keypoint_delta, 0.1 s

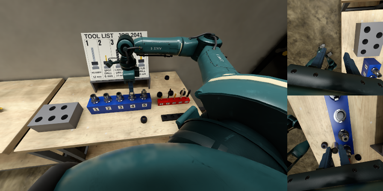R -65 332 378, 0 100 0, -10 0 99, 21. L -502 281 102, 0 100 0, 17 0 99, 50. Base. Head -40 46. Camera 1332, 0 72 70, 100 0 0

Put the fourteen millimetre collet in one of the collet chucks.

R460497513496500521500499479 L500499500500500500500500500 B500500500 E500500
